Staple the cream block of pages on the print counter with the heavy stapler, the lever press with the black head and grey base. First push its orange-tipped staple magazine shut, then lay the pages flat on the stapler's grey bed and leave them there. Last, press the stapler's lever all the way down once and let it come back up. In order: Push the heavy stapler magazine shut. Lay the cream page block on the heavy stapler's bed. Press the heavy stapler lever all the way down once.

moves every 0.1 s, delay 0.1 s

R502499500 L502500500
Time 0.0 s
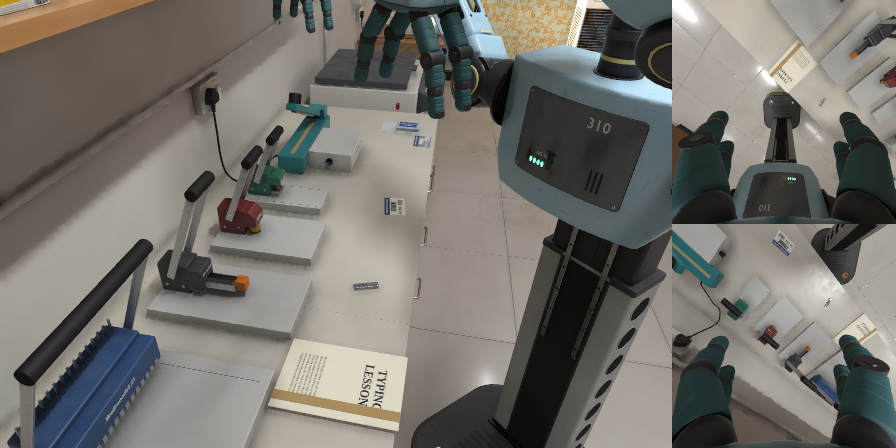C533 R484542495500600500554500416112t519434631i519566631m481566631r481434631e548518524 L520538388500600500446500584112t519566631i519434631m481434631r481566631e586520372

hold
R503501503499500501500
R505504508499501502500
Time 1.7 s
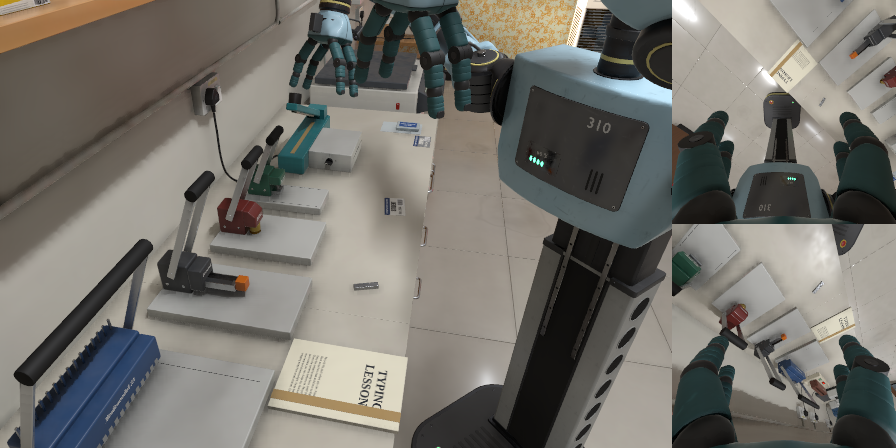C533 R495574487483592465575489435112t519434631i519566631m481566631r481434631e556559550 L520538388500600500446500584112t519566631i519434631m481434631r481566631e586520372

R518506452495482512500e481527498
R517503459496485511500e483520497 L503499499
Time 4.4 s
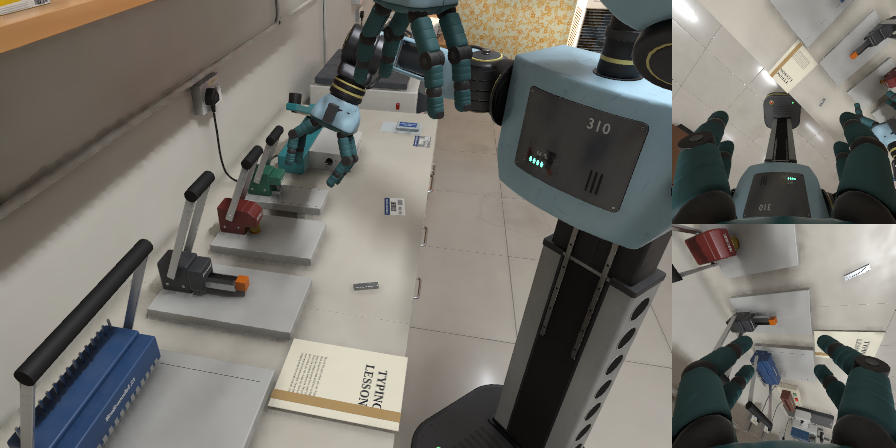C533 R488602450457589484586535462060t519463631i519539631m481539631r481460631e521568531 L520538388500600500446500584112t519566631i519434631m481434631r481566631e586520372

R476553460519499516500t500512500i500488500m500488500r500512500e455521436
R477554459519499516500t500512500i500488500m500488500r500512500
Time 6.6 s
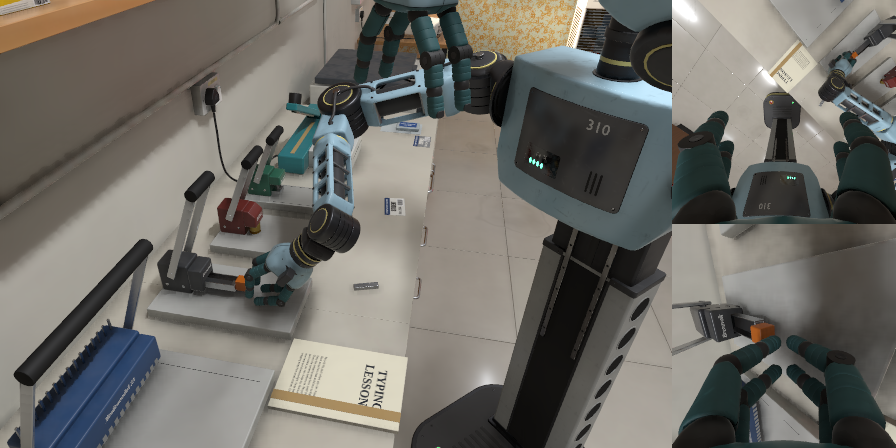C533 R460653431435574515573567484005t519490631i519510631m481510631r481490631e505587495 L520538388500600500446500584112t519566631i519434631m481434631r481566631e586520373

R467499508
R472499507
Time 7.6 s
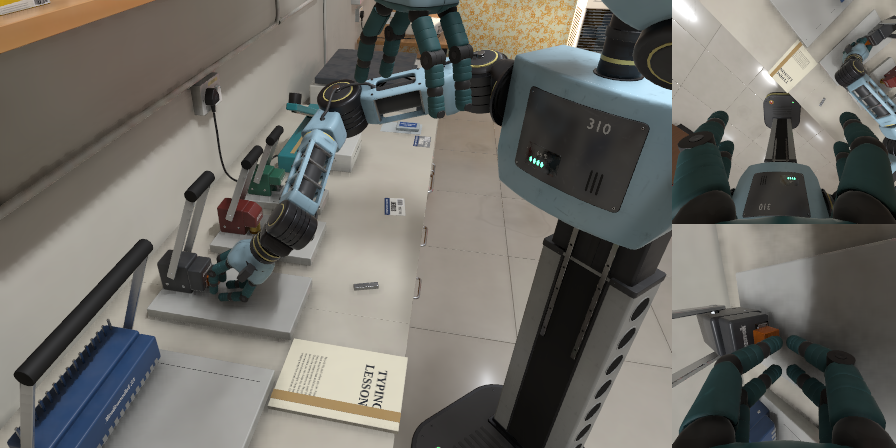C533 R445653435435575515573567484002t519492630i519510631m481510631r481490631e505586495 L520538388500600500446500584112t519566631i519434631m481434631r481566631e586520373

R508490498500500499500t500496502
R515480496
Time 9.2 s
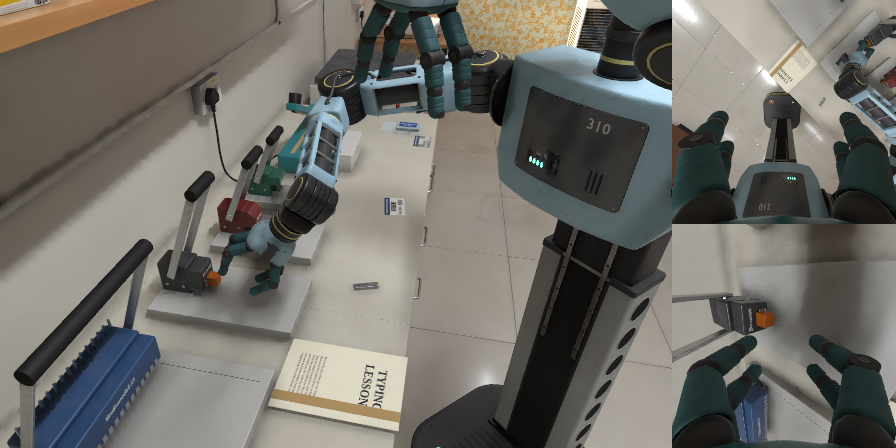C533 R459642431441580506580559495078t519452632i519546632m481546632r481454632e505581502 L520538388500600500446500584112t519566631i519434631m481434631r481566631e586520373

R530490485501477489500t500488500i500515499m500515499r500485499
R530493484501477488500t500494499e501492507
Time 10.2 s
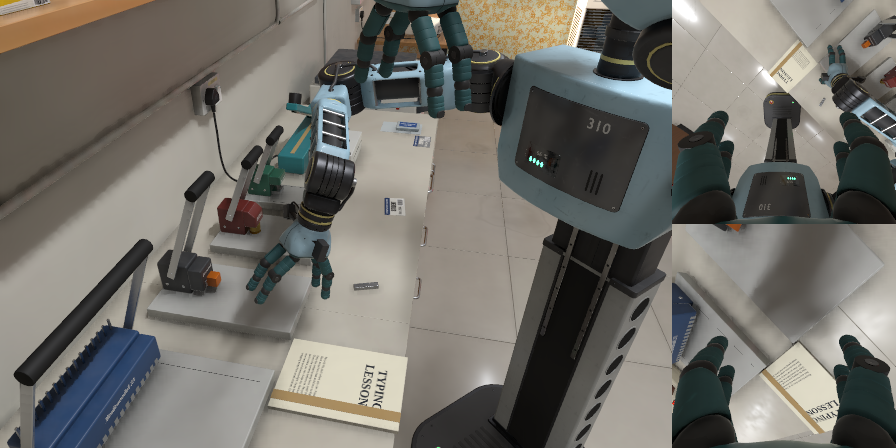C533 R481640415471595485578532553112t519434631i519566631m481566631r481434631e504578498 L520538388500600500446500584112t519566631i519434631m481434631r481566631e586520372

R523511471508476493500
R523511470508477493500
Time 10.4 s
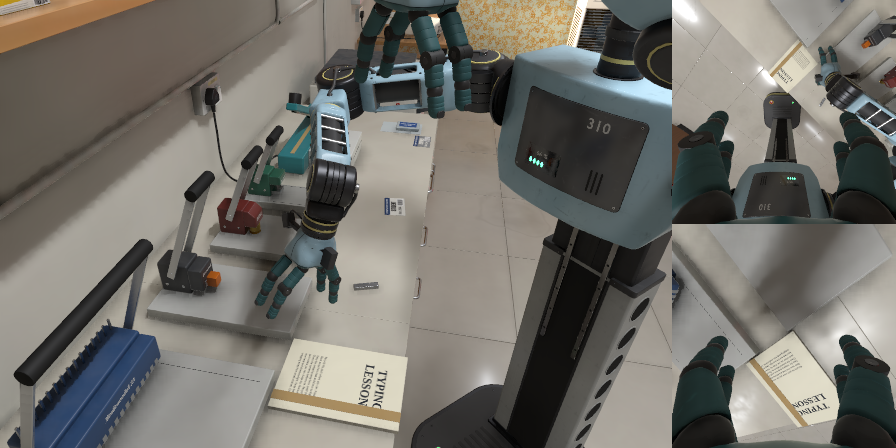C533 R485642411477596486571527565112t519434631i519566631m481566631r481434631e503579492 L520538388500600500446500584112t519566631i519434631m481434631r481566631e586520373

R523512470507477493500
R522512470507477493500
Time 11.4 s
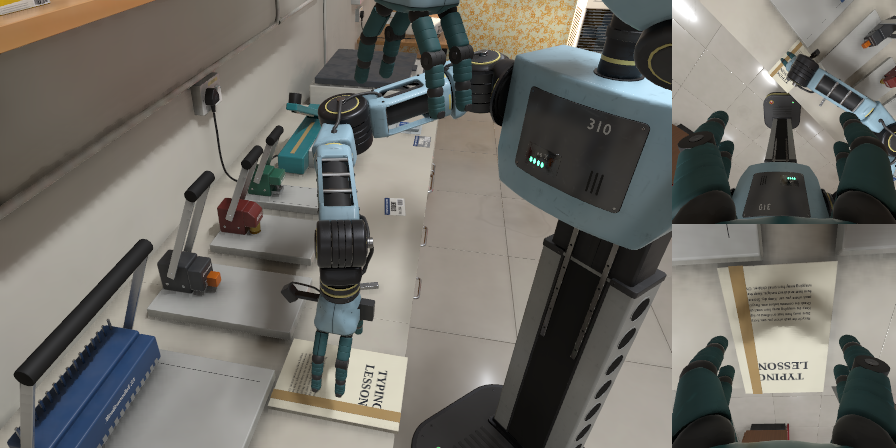C533 R501650389500600500523500597112t519434631i519566631m481566631r481434631e506583464 L520538388500600500446500584112t519566631i519434631m481434631r481566631e586520373

hold
hold
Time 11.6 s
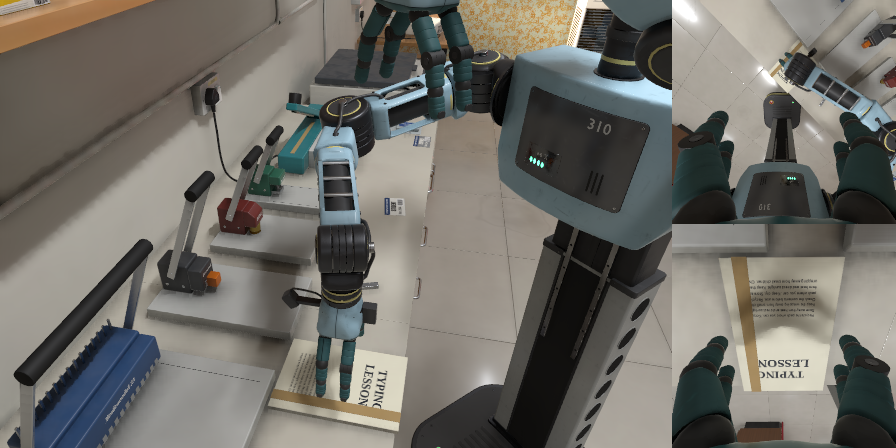C533 R502651388500600500521500598112t519434631i519566631m481566631r481434631e506583464 L520538388500600500446500584112t519566631i519434631m481434631r481566631e586520372

hold
hold
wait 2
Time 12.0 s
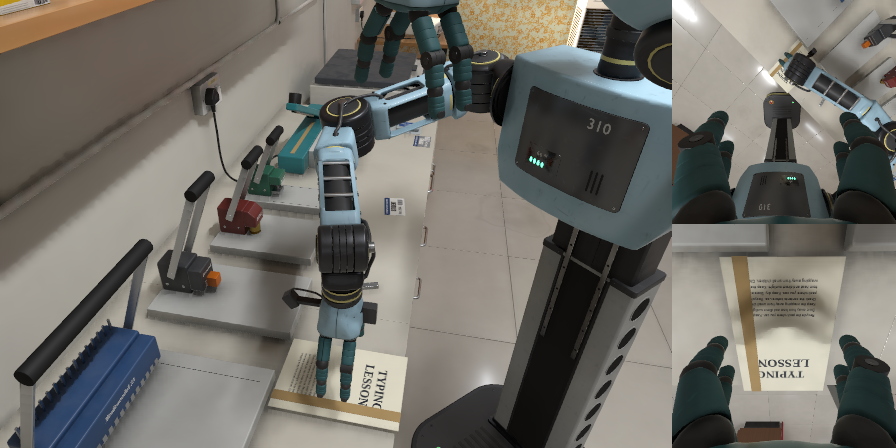C533 R502651388500600500521500598112t519434631i519566631m481566631r481434631e506583464 L520538388500600500446500584112t519566631i519434631m481434631r481566631e586520372

R500500501
hold
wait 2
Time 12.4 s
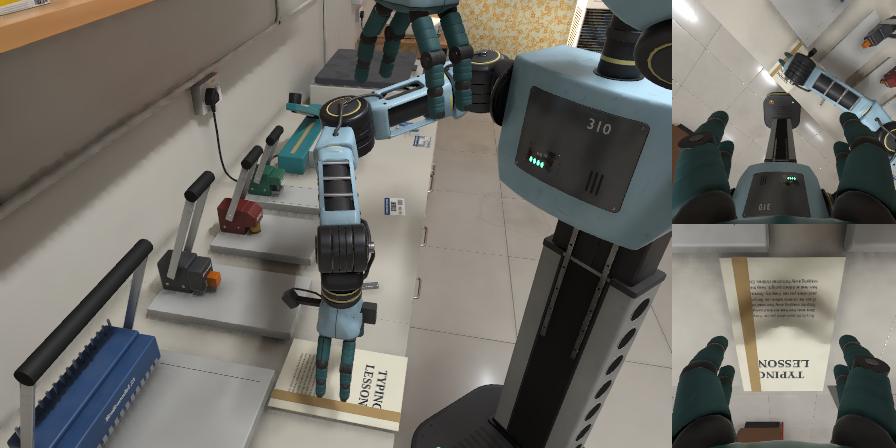C533 R501651389500600500521500598112t519434631i519566631m481566631r481434631e506583464 L520538388500600500446500584112t519566631i519434631m481434631r481566631e586520372

hold
Rt500488495i500511495m500511495r500489495
Rt500481489i500513493m500513493r500487493
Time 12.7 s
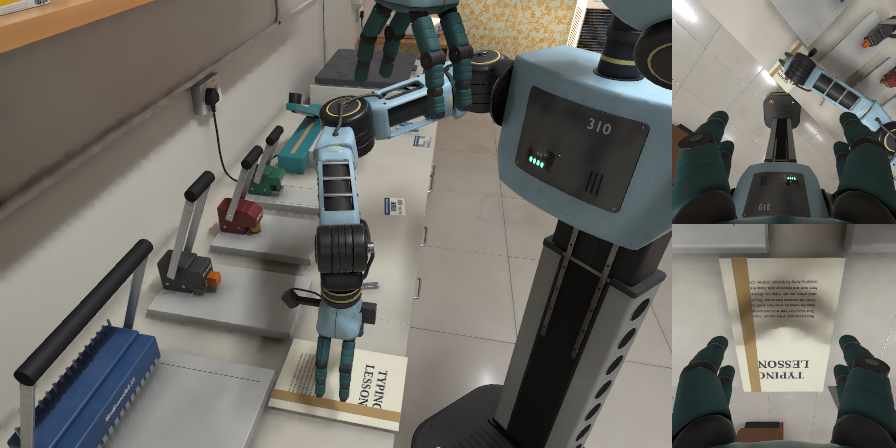C533 R501651389500600500521500598112t519432630i519567631m481567631r481433631e506583464 L520538388500600500446500584112t519566631i519434631m481434631r481566631e586520372

Ri500513493m500513493r500487493
Ri500512493m500512493r500488493
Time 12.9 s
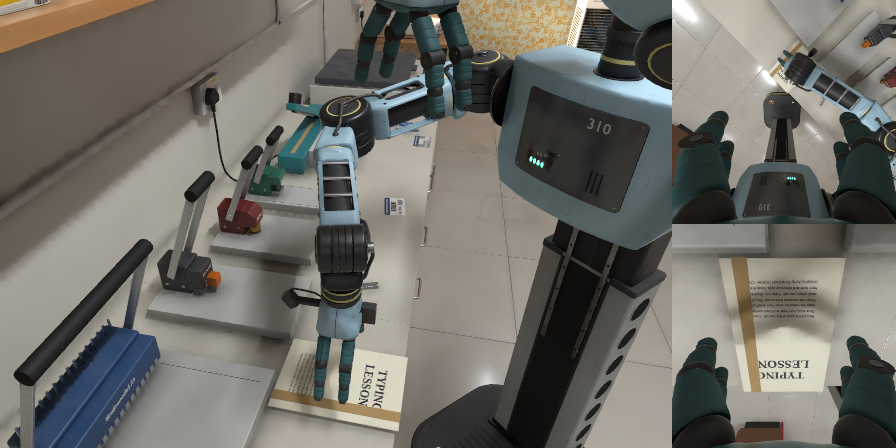C533 R501651389500600500521500598112t519418623i519576626m481576626r481424626e506583464 L520538388500600500446500584112t519566631i519434631m481434631r481566631e586520372

hold
Ri500506496m500506496r500494496
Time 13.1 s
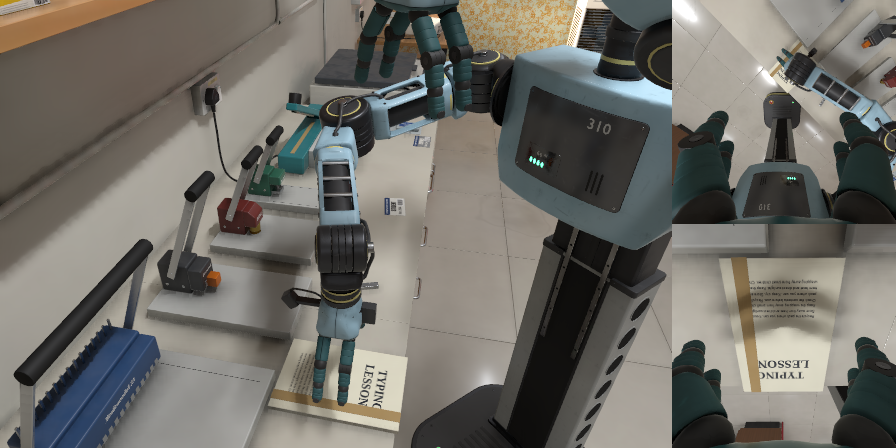C533 R501651389500600500521500598112t519415620i519582623m481582623r481418623e506583464 L520538388500600500446500584112t519566631i519434631m481434631r481566631e586520372

Ri500504497m500504497
Rr500498498
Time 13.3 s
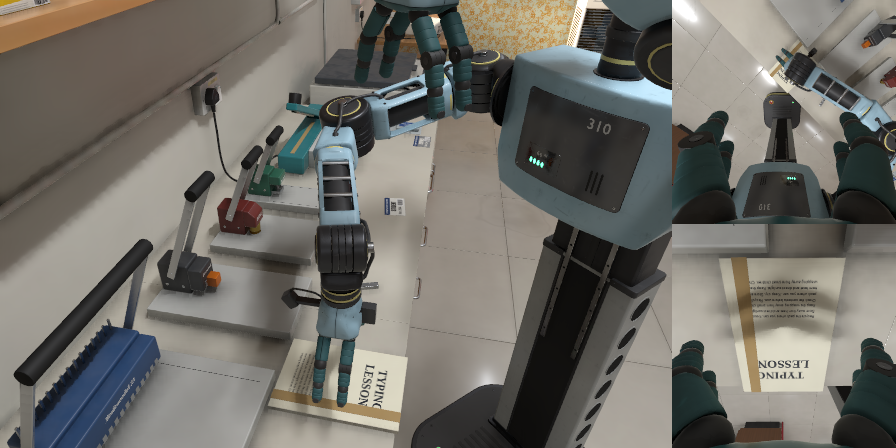C533 R501651389500600500521500598112t519415620i519585621m481585621r481415621e506583464 L520538388500600500446500584112t519566631i519434631m481434631r481566631e586520372

Ri500501499m500501499
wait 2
R501514499
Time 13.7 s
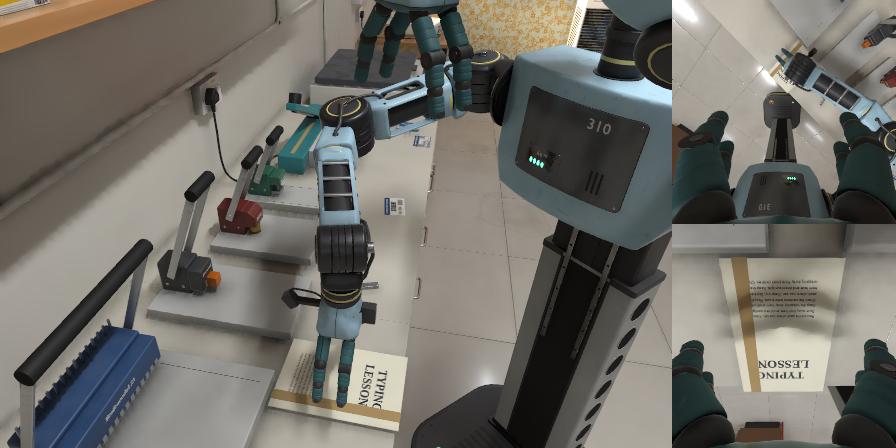C533 R501651389500600500521500598112t519415620i519585620m481585620r481415620e506583464 L520538388500600500446500584112t519566631i519434631m481434631r481566631e586520372

R500528498
R500537498
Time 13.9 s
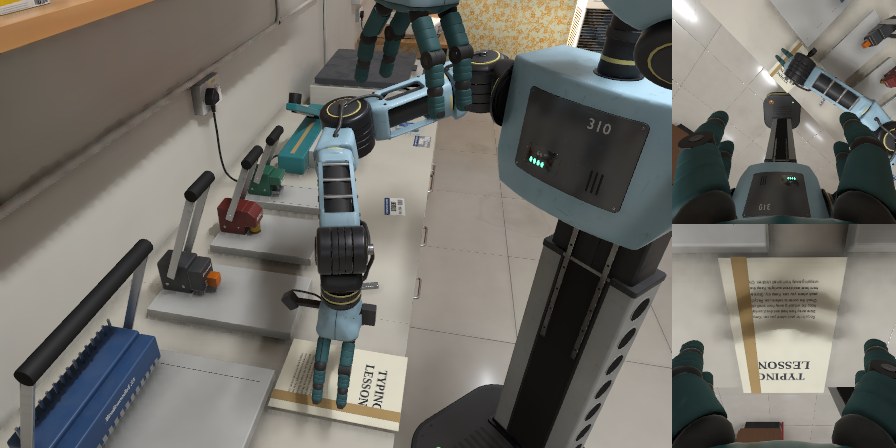C533 R501655388500600500521500598112t519415620i519585620m481585620r481415620e507585463 L520538388500600500446500584112t519566631i519434631m481434631r481566631e586520372

R500535499
R501528500
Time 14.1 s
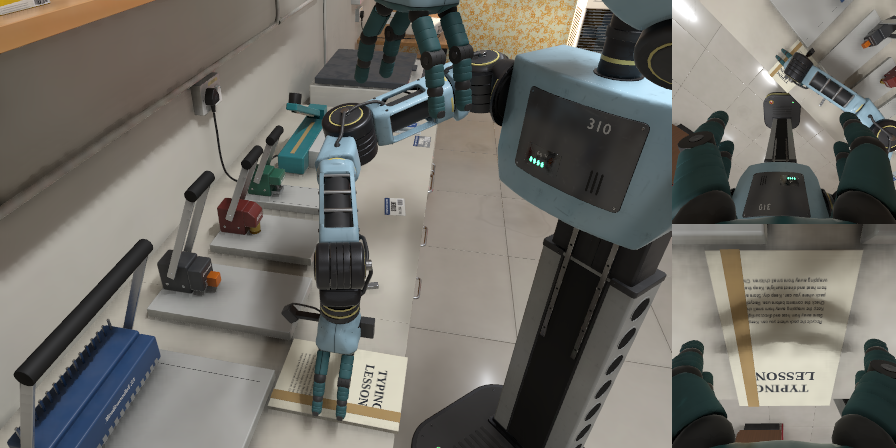C533 R501661388500600500521500598112t519415620i519585620m481585620r481415620e508587462 L520538388500600500446500584112t519566631i519434631m481434631r481566631e586520373

R502521501
R502512501
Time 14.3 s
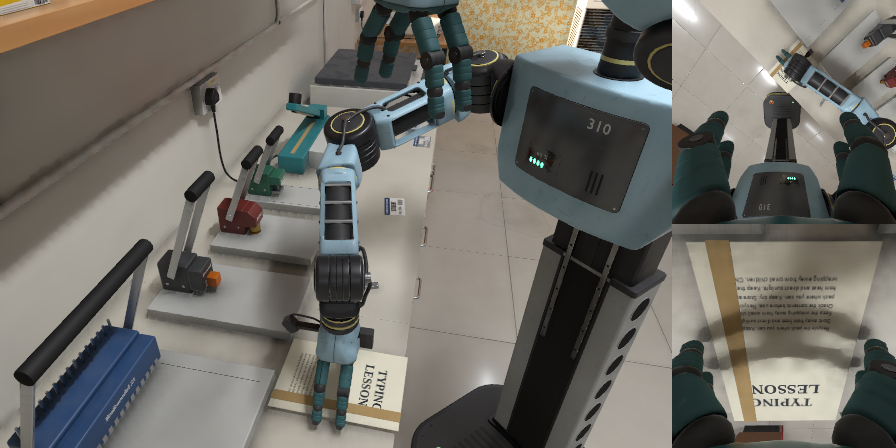C533 R501665388500600500521500598112t519415620i519585620m481585620r481415620e509589461 L520538388500600500446500584112t519566631i519434631m481434631r481566631e586520372

hold
hold
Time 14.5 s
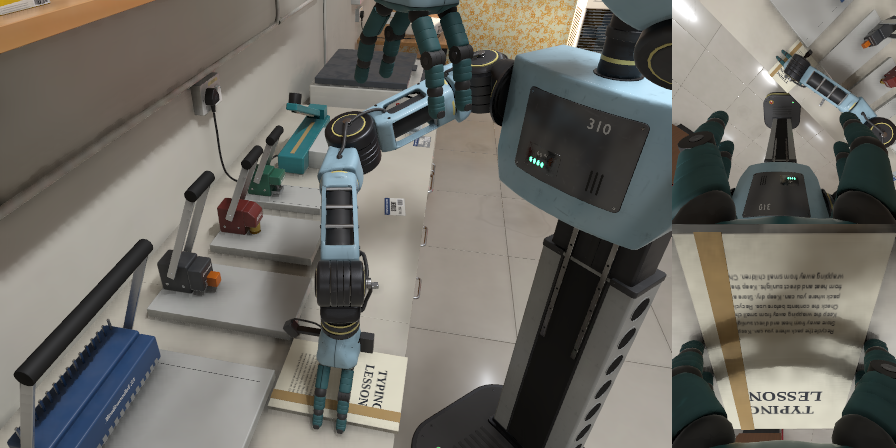C533 R501666388500600500521500598112t519414620i519586620m481586620r481414620e509590461 L520538388500600500446500584112t519566631i519434631m481434631r481566631e586520372

Rt500500501i500499501m500500501r500502502
Rt500502503i500497503m500497503r500504504
Rt500505505i500496504m500496504
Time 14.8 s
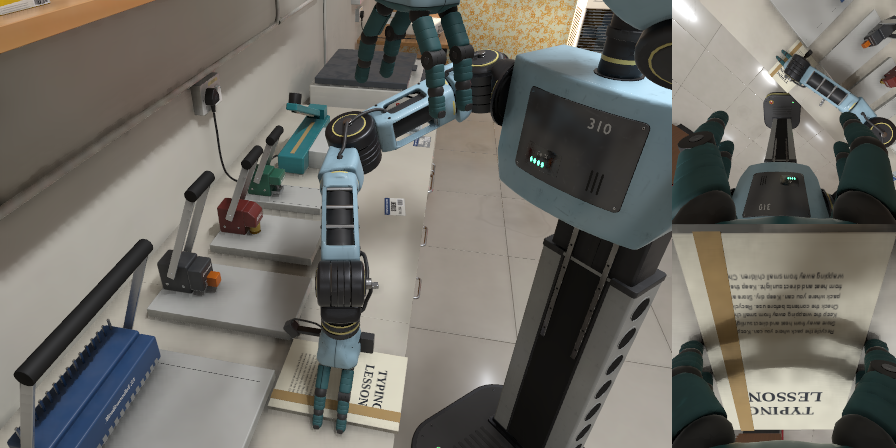C533 R501666388500600500521500598112t519414620i519586620m481586620r481414620e509590461 L520538388500600500446500584112t519566631i519434631m481434631r481566631e586520372

R501501500500498500500t500504503m500496503
R501502500500494500500m500497502
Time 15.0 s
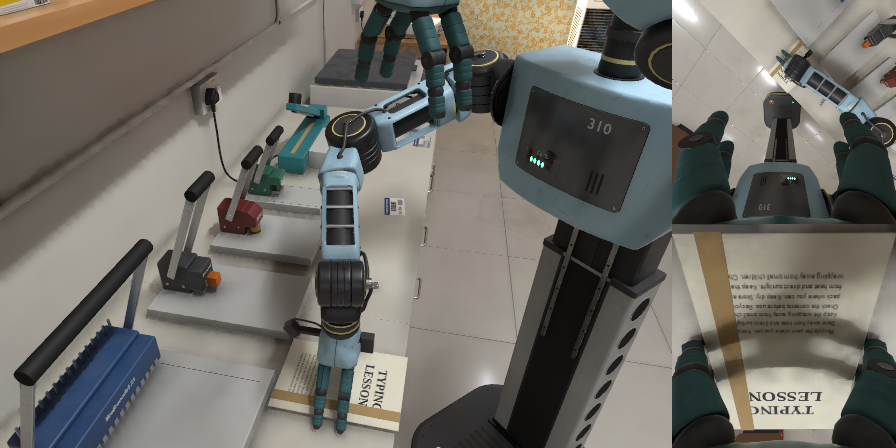C533 R501666388500600500521500598112t519415622i519585621m481585621r481415621e509590461 L520538388500600500446500584112t519566631i519434631m481434631r481566631e586520372

R502503500500488500500i500499500m500504496r500501500
R504503501500482500500
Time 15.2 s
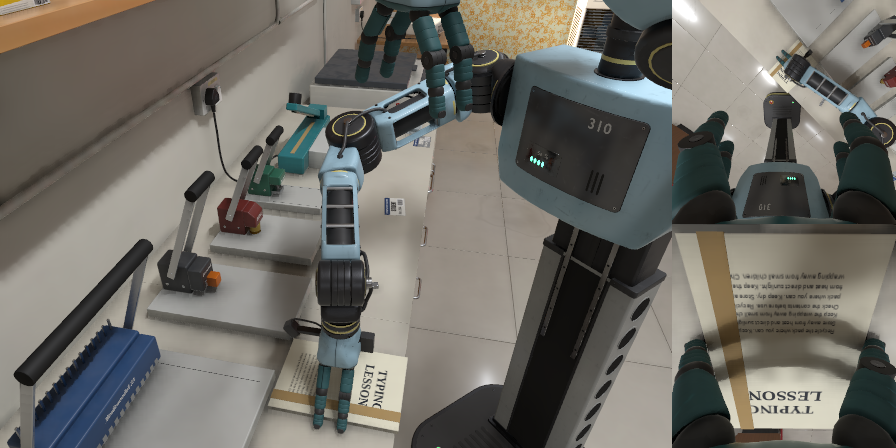C533 R501666388500600500518500598112t519416622i519585621m481585621r481416622e509590461 L520538388500600500446500584112t519566631i519434631m481434631r481566631e586520373

R506503500501477500500
R508503500501474500500i500499500m500498501r500499499
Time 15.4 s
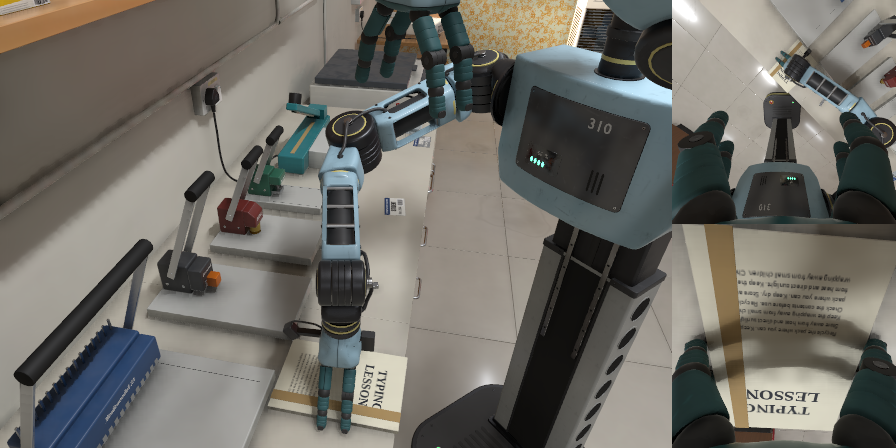C533 R501666388500600499509501600112t519416622i519587620m481588618r481415620e509589461 L520538388500600500446500584112t519566631i519434631m481434631r481566631e586520373

R510502499501473500500i500498501
R510502499501473500500i500497502
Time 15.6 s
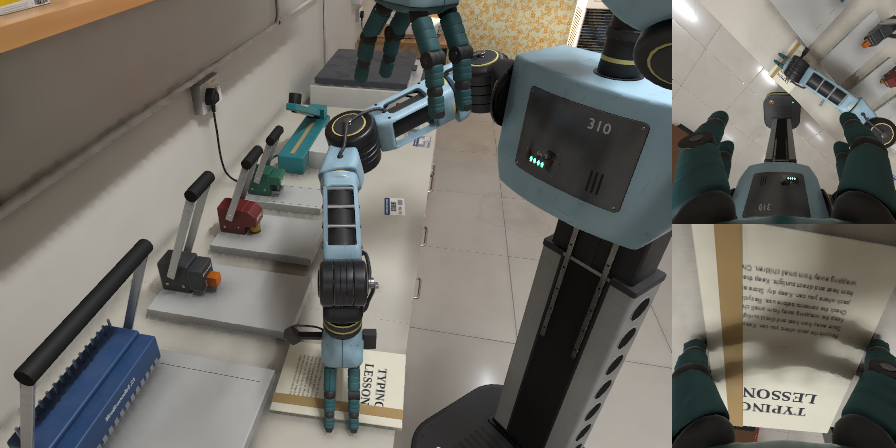C533 R502666388500600499494501600112t519415621i519587619m481588618r481414620e509589461 L520538388500600500446500584112t519566631i519434631m481434631r481566631e586520373

R510502498501473500500i500495504m500497502r500502501
R510502498501473500500i500494505m500496503r500503502
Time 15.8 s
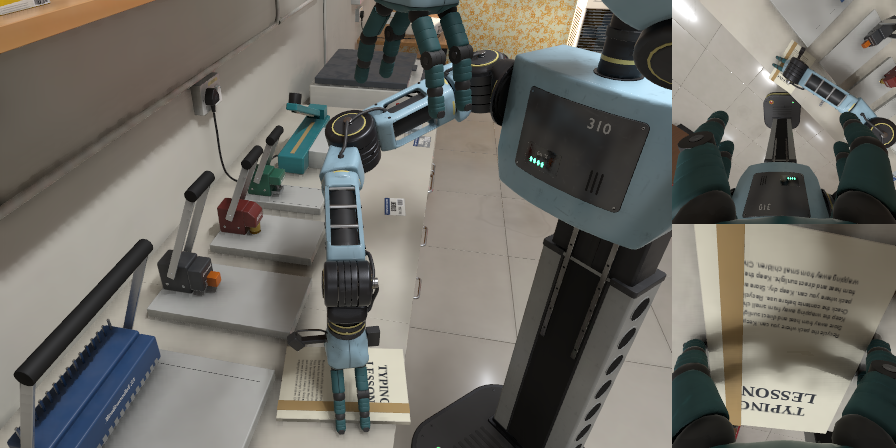C533 R504666387499600499480501598112t519415621i519587619m481587619r481413619e509589461 L520538388500600500446500584112t519566631i519434631m481434631r481566631e586520373

R511502498501473500500m500496504r500504504
R511502499501473500500
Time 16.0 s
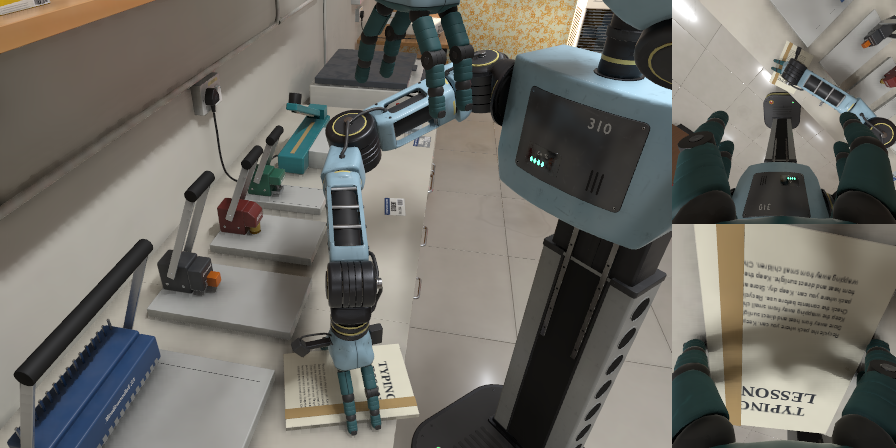C533 R505666387499600499466501594112t519415621i519587620m481586620r481413619e509589460 L520538388500600500446500584112t519566631i519434631m481434631r481566631e586520372

R510502499501473500500
R510503499501473500500
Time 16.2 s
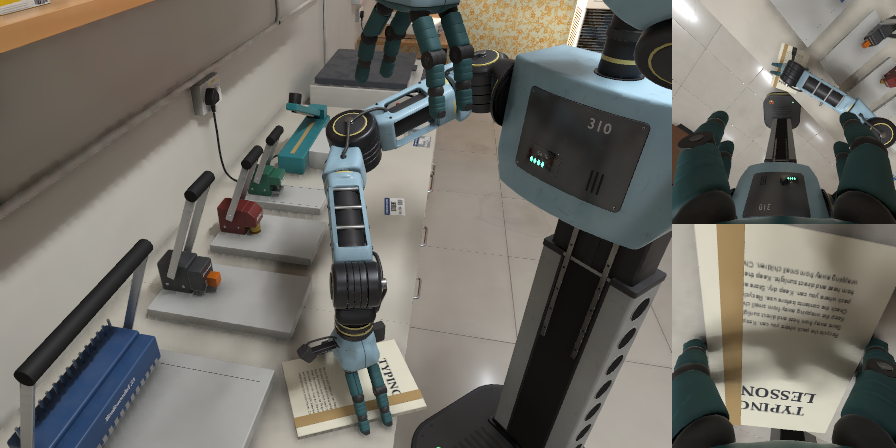C533 R507666387499600499452500588112t519416622i519586620m481586620r481413620e509589460 L520538388500600500446500584112t519566631i519434631m481434631r481566631e586520373

R509503499501473500500
R509503499501473500500i500500499m500504496r500496496
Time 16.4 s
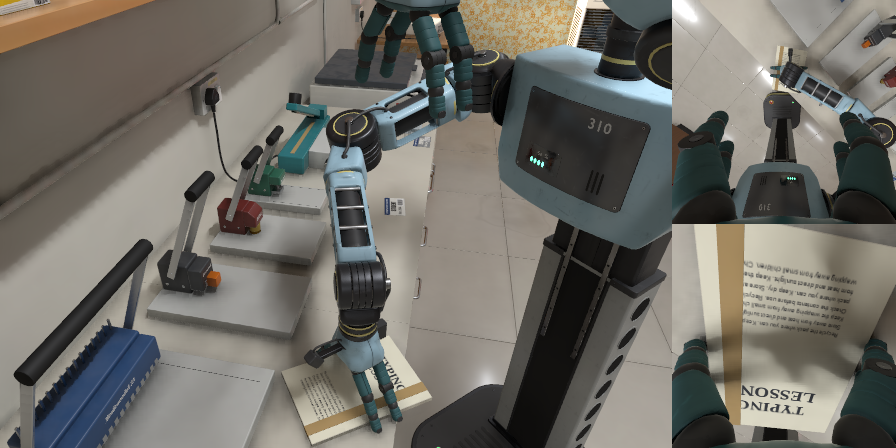C533 R508666386499600499440500580112t519416622i519586620m481586621r481413620e509588460 L520538388500600500446500584112t519566631i519434631m481434631r481566631e586520373

R509503499501473500500i500502498
R510503499501473500500i500503497m500504496
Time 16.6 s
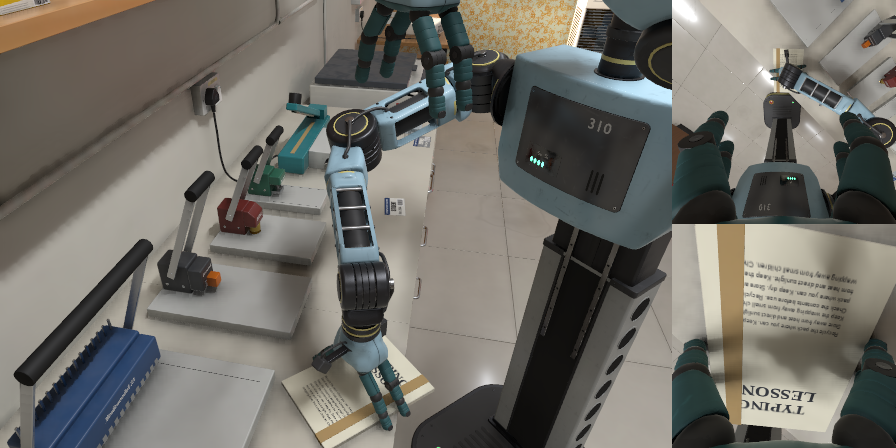C533 R509666386500600499429500570112t519416622i519586620m481587620r481412619e509588459 L520538388500600500446500584112t519566631i519434631m481434631r481566631e586520373

R510502499501473500500i500500499m500501498r500496496
R510501499501473500500i500497502m500498502r500496496
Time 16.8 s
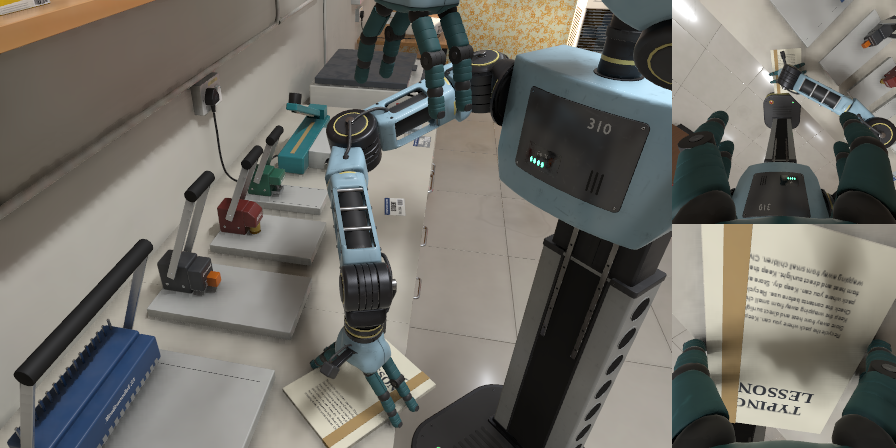C533 R511667386500600499419500559112t519416622i519589617m481590617r481409616e509588459 L520538388500600500446500584112t519566631i519434631m481434631r481566631e586520373

R509500499500474500500i500492507m500494505r500496496
R508500499500474500500r500501500
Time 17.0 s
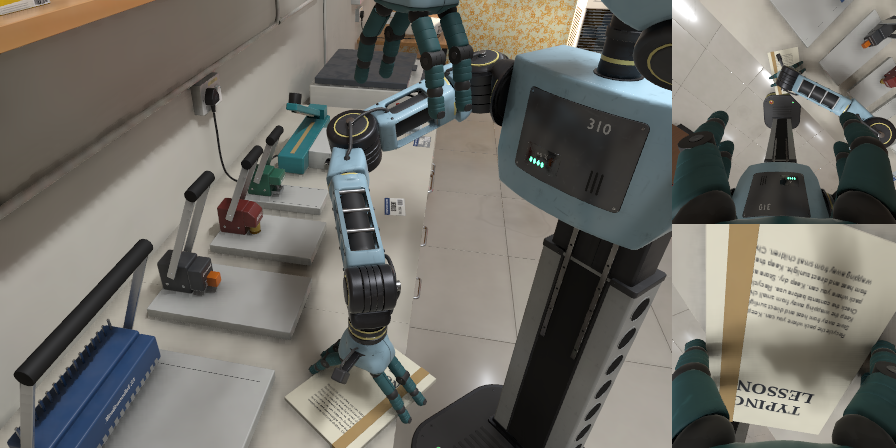C533 R512667385500600500411500546112t519416622i519589617m481589617r481407614e509588458 L520538388500600500446500584112t519566631i519434631m481434631r481566631e586520373

R508500499500474500500t500502502i500493506m500492507r500503503
R508500498500474500500t500503502m500490507r500505505
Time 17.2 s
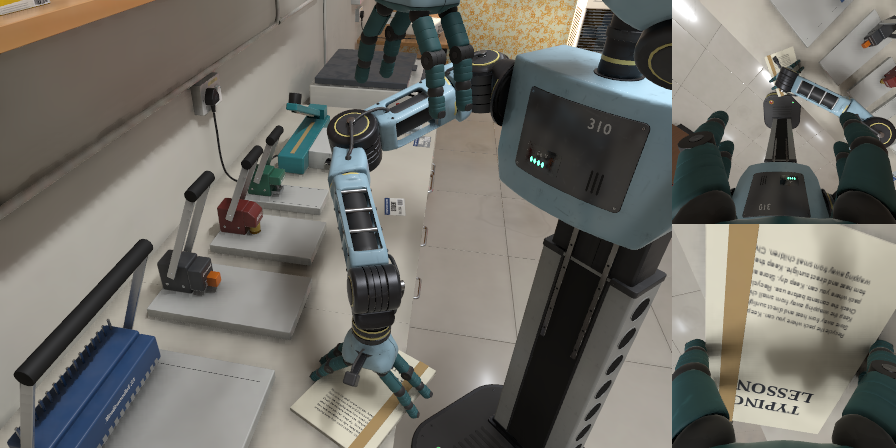C533 R513667385499600500406500533112t519416622i519589618m481587619r481406614e509587458 L520538388500600500446500584112t519566631i519434631m481434631r481566631e586520373

R508501498500474499500i500494504r500507506
R507501498500474499500
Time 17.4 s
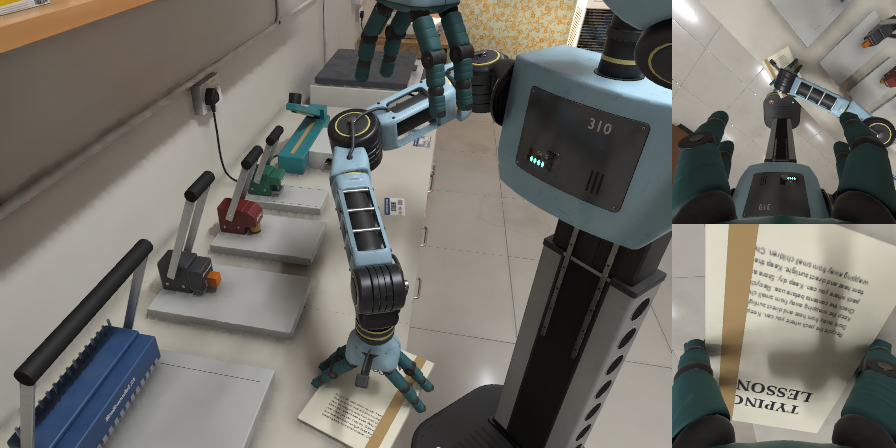C533 R514666385499600500402499519112t519416622i519588619m481585621r481408616e509587457 L520538388500600500446500584112t519566631i519434631m481434631r481566631e586520373

R507501498500474499500
R507502498500474499500m500502498r500503502
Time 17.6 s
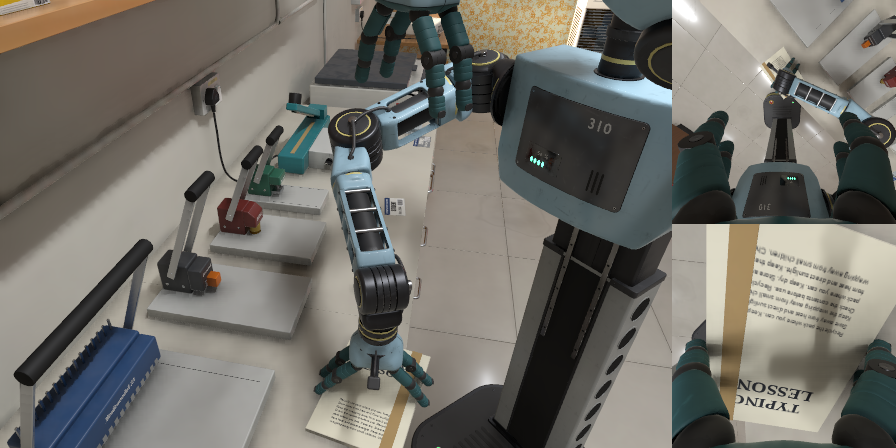C533 R515666385499600500400499505112t519417623i519588618m481584622r481410617e510587457 L520538388500600500446500584112t519566631i519434631m481434631r481566631e586520373

R508502498500473499500m500504496r500503502
R508502499500473499500t500501501r500504503
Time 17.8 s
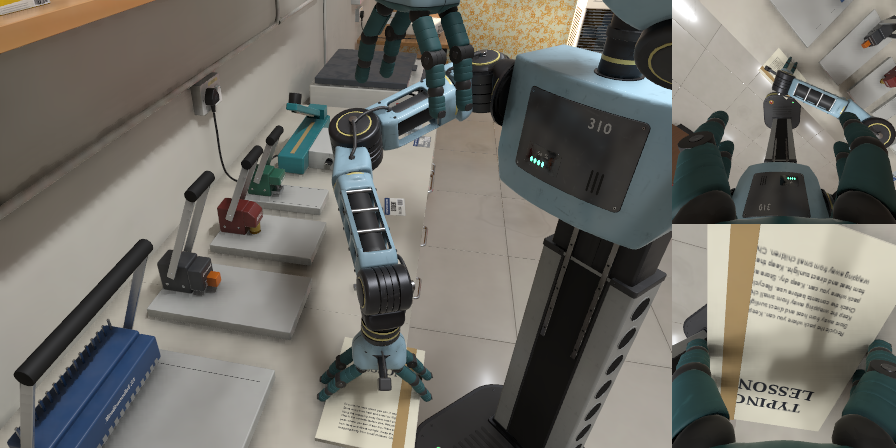C533 R517666384499600500401499490112t519417623i519588618m481585621r481410617e510587456 L520538388500600500446500584112t519566631i519434631m481434631r481566631e586520373

R507501499500476499500m500503497
R506501500500480499500m500501500
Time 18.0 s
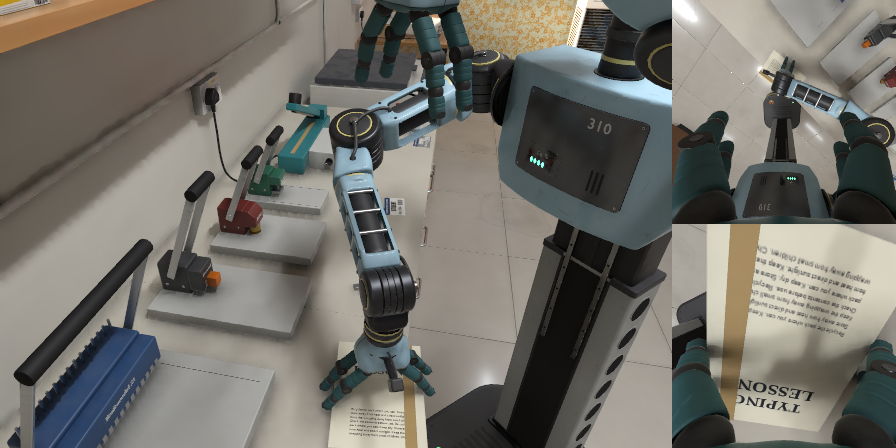C533 R518667384500600500403500475112t519417623i519589618m481588618r481410617e510586456 L520538388500600500446500584112t519566631i519434631m481434631r481566631e586520373

R504500501500489500500m500499502
R503499501500502500500
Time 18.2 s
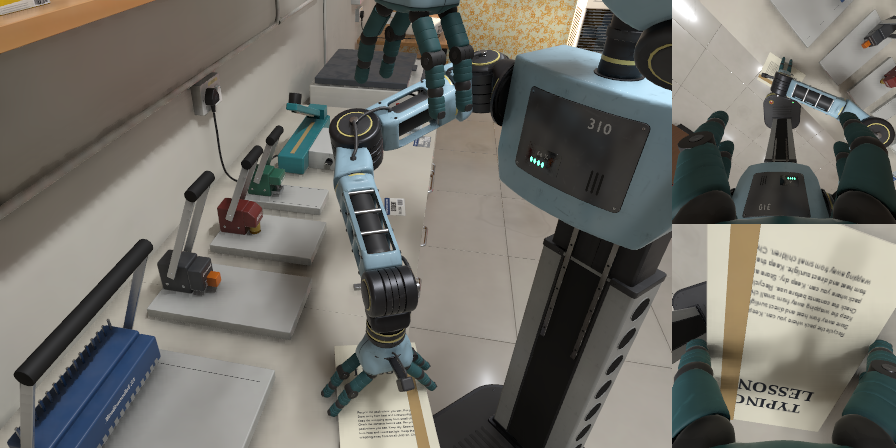C533 R519666384500600500406500465112t519417623i519589618m481589618r481411617e510586456 L520538388500600500446500584112t519566631i519434631m481434631r481566631e586520373

R501495501500510500500
R500490500500512500500
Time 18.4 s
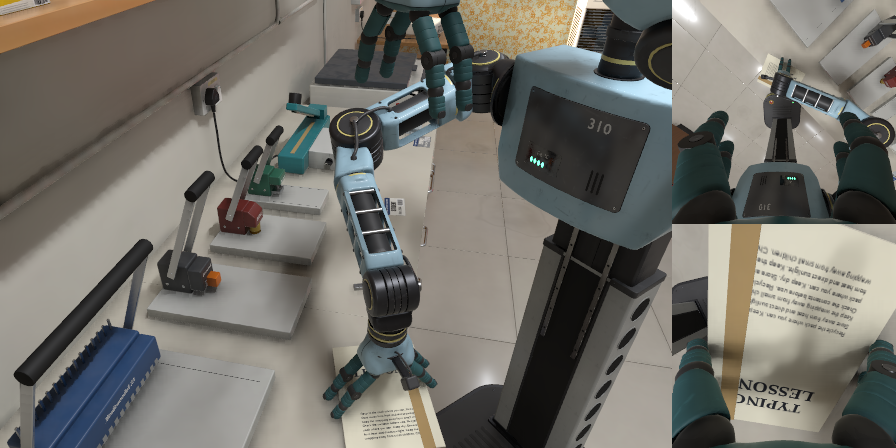C533 R519666384500600500406500466112t519417623i519588618m481588619r481411618e510586456 L520538388500600500446500584112t519566631i519434631m481434631r481566631e586520373

R501483500500509500500m500502498
R504475501500506500500t500501501i500496503
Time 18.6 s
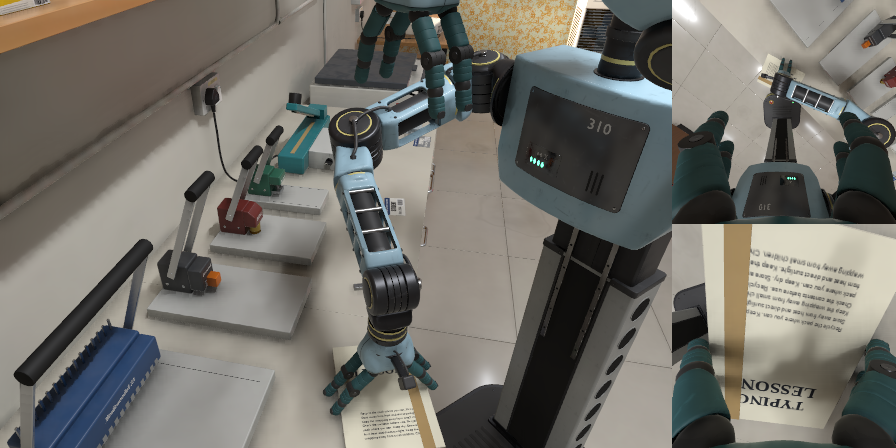C533 R519665384500600500404500473112t519418624i519585621m481587620r481414620e509585456 L520538388500600500446500584112t519566631i519434631m481434631r481566631e586520373

R505475502
R501505500500499500500
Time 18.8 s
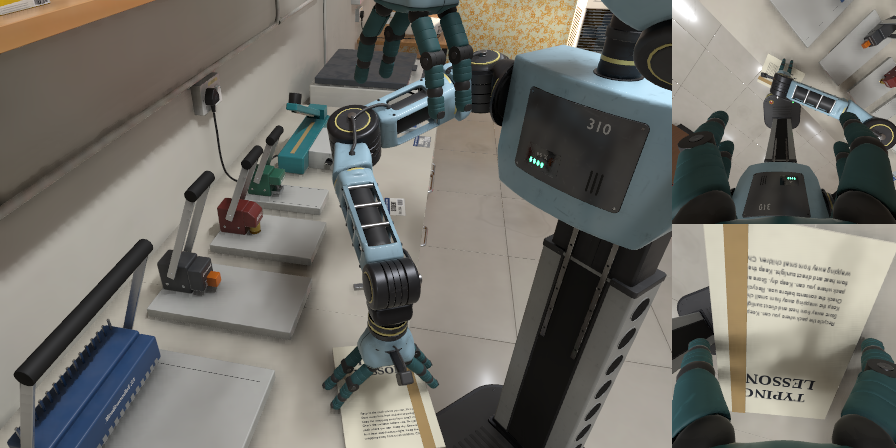C533 R519661384500600500403500476112t519418624i519583622m481589618r481414620e508583457 L520538388500600500446500584112t519566631i519434631m481434631r481566631e586520373

Rm500501499
hold
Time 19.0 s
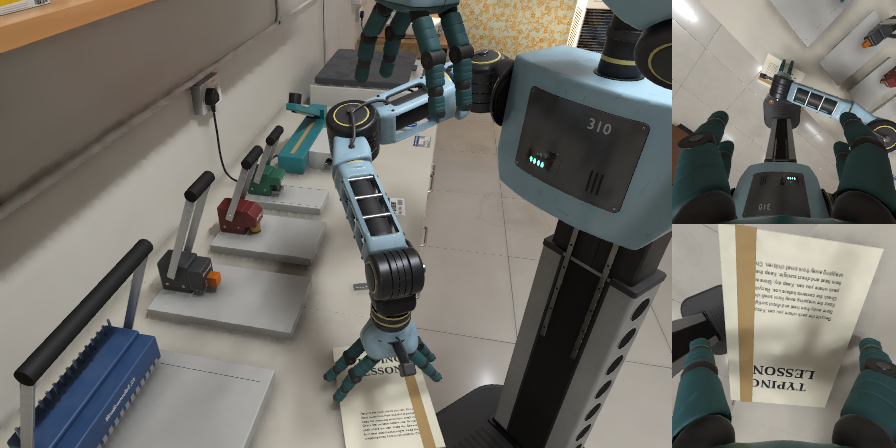C533 R519661384500600500403500476112t519419624i519582623m481589618r481414620e509585457 L520538388500600500446500584112t519566631i519434631m481434631r481566631e586520373

hold
hold
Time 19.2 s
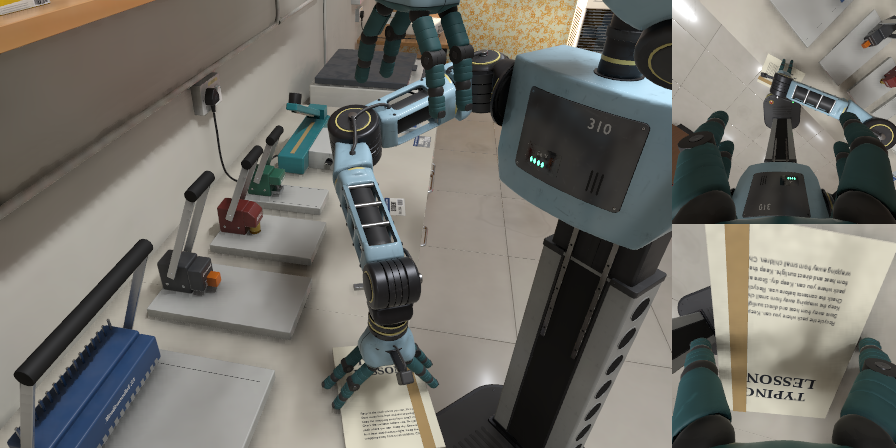C533 R519663384500600500403500475112t519419624i519582623m481590618r481414620e509585456 L520538388500600500446500584112t519566631i519434631m481434631r481566631e586520373

R503488502500501500500
R504479503500502501500
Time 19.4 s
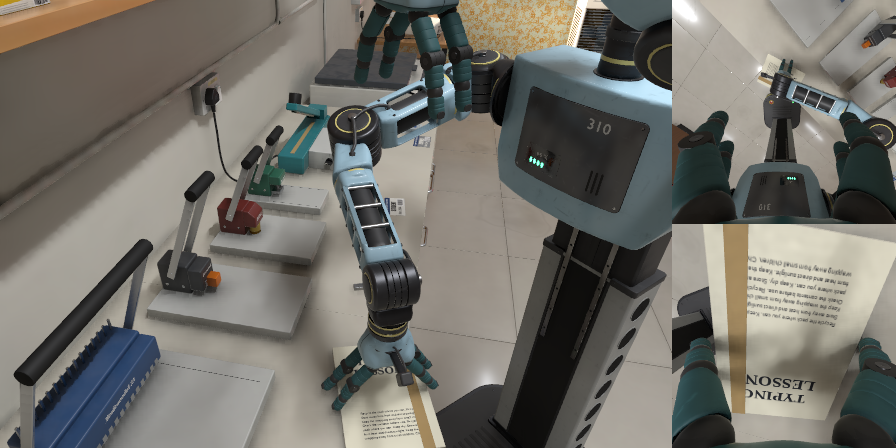C533 R519663384500600500403500475112t519419624i519582623m481590618r481414620e509585457 L520538388500600500446500584112t519566631i519434631m481434631r481566631e586520373

R503479503
R502488502
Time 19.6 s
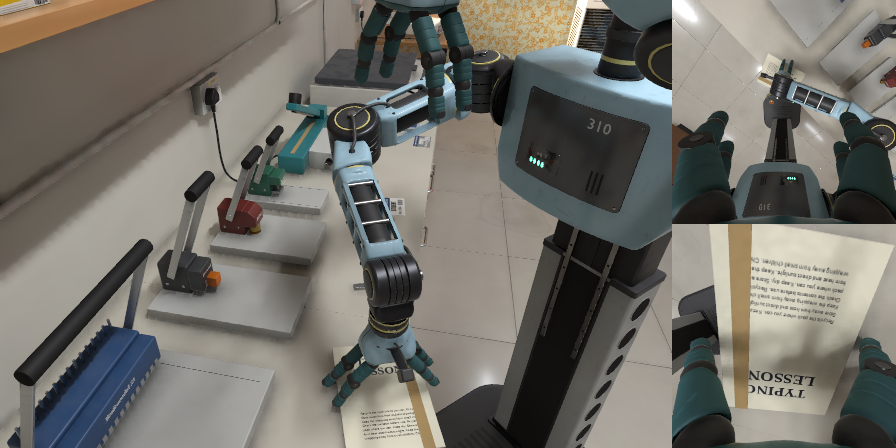C533 R519659384500600499403499476112t519419624i519582623m481590618r481414620e508583458 L520538388500600500446500584112t519566631i519434631m481434631r481566631e586520372

hold
hold
